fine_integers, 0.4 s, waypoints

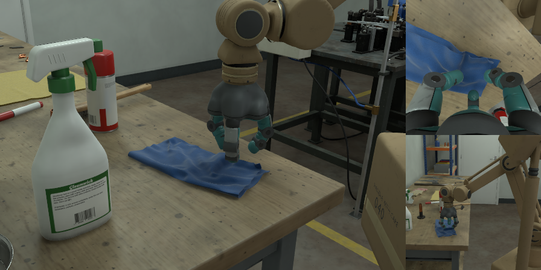R 522 166 958, -1 -1 -100, -76 65 0, 42, tips 0 -31 119, 27 16 119, -27 16 119. Camera 529 867 1273, 7 -92 -39, -100 -9 2
52209,16568,95807,13078,-28363,74,4184,0,-3065,11915,2749,1587,11917,-2734,1578,11925

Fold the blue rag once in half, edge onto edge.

52166,17013,95658,13186,-28318,19,2496,0,-2205,11563,1680,1017,11398,-1644,996,11391
